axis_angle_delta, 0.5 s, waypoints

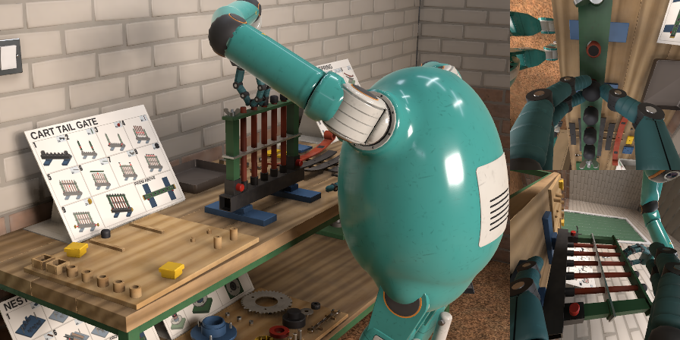R 287 -174 963, 23 95 21, -23 -16 96, 126, tips 0 -75 146, 12 74 147, -12 74 147. L 441 22 1159, -4 -3 -100, 100 2 -4, 11, tips 0 13 145, 12 -12 146, -12 -18 146. Base. Camera -721 1568 1523, 58 -77 -28, -80 -60 -1

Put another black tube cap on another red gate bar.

right thumb: 0.0 0.0 0.0; index: 0.0 0.0 0.0; middle: 0.0 0.0 0.0
left position: 0.0 0.1 -0.4; gripper: 0.0; thumb: 0.0 -1.6 -0.7; index: 0.0 1.1 -0.4; middle: 0.0 1.8 -0.7
